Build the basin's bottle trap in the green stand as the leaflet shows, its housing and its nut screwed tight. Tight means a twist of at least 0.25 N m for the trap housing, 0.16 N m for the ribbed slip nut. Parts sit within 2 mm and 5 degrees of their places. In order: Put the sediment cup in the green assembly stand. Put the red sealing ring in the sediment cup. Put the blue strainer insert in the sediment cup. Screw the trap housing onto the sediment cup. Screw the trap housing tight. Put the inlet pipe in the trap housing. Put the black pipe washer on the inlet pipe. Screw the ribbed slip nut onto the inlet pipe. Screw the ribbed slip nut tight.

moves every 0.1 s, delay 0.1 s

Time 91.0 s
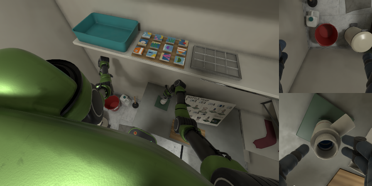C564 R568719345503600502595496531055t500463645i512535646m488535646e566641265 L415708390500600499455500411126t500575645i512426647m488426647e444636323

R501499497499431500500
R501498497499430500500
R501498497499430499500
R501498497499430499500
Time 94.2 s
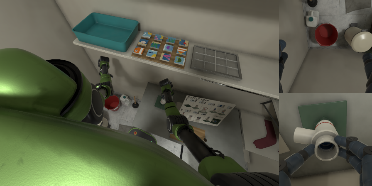C564 R569719345497600501409497542030t500476644i512523646m488524647e555640267 L416708390500600499455499411126t500575645i512426647m488426647e444636322

hold
R501498498500503500500
R501498498500506500500
R501498498500508499500
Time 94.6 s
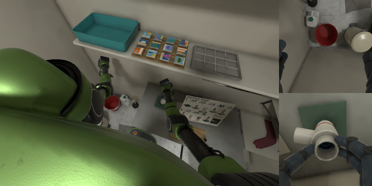C564 R569719345497600501410497544030t500476644i512523646m488524647e555640268 L416708390500600499455500411126t500575645i512426647m488426647e444636323

R500499499500508499500
R500499498499508499500
R500499498499508500500
R501499498500509500500
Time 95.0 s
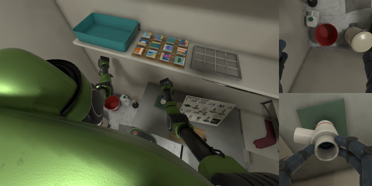C564 R569719345497600501415497552030t500476644i512523646m488524647e556639270 L416708390500600499455500411126t500575645i512426647m488426647e444636323

R501499498500509500500
R501498498500508499500
R501498498500508499500
R500498498500508499500
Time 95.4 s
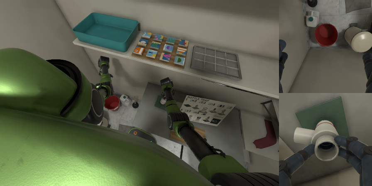C564 R569719345497600502420497560030t500476644i512523646m488524647e556638271 L416708390500600499455499411126t500575645i512426647m488426647e444636323

R500499498499509500500
R501499498499509500500
R501498498499509500500
R501498498500508500500
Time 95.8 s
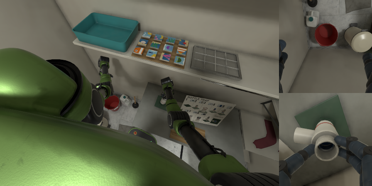C564 R569719345497600502427497568030t500476644i512523646m488524647e556636273 L416708390500600499455500411126t500575645i512426647m488426647e444636323

R501498498500508499500
R501499498500508499500
R500499498500508499500
R500498498499508500500
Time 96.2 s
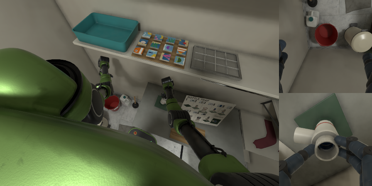C564 R569719345498600502434497575030t500476644i512523646m488524647e557636274 L416708390500600499455499411126t500575645i512426647m488426647e444636323

R500498497499509500500
R501498498499509500500
R501499498500509500500t500524491i500481493
R501499498500508500500
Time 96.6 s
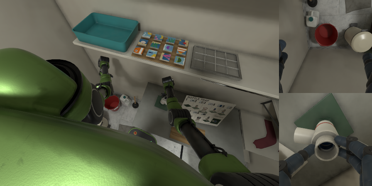C564 R569719345498600502442497581030t500476644i512523646m488524647e557634276 L416708390500600499455499411126t500575645i512426647m488426647e444636322

R501499497500508500500
R500498498500508500500
R500498498499509500500
R500498498499509499500
